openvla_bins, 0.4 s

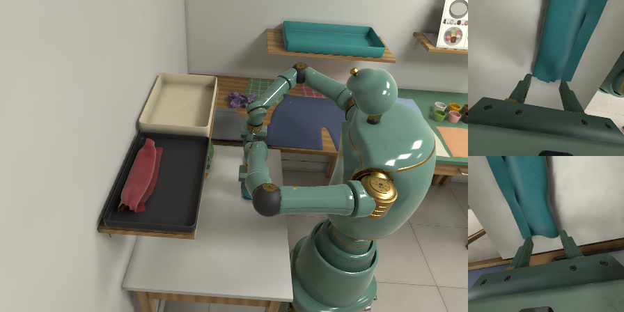R 83 -36 1493, -5 73 68, -100 -7 0, 54. L 69 140 1300, -5 74 67, 100 7 0, 56. Base. Camera 1028, 5 -73 -68

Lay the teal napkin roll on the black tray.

127 133 130 128 128 128 125 127 130 135 128 128 128 130 128 128 128
